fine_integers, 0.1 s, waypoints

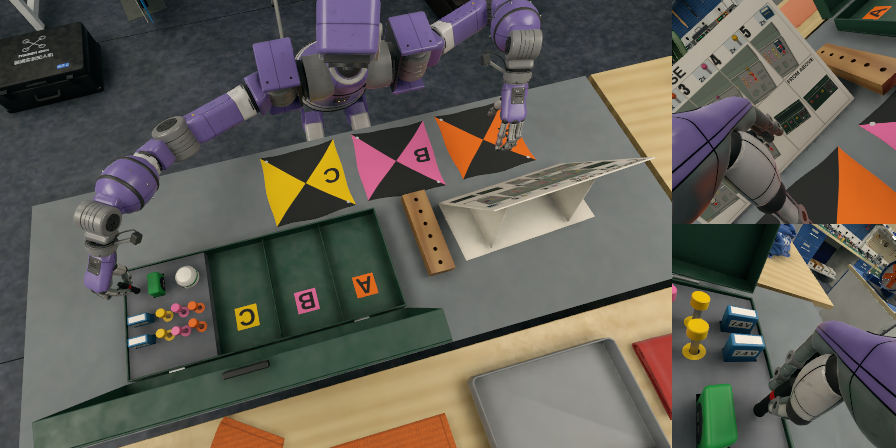R 530 -694 99, 4 0 -100, 81 -59 3, 7, tips 15 33 125, 25 55 126, 6 56 125, -10 43 56. L 338 378 151, 0 0 -100, -98 17 0, 96, tips 15 12 123, 21 -106 124, 4 -106 125, -13 -107 122. Base. Camera 861 -191 1022, -37 7 -93, 23 97 -2
52964,-69368,9934,27820,14200,492,681,1539,3327,12477,2494,5460,12639,638,5556,12539,-990,4263,5632,33843,37812,15129,20180,-24065,54,9600,1506,1201,12308,2108,-10567,12423,400,-10621,12529,-1252,-10689,12155,0,0,0

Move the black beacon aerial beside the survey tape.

52910,-69357,9226,27860,14202,407,0,1954,4619,12082,2164,4376,12211,600,5153,12306,-986,4224,5655,33887,37780,15109,20264,-23953,5,9600,1506,1201,12308,2108,-10567,12423,400,-10621,12529,-1252,-10689,12155,-8,12,-1
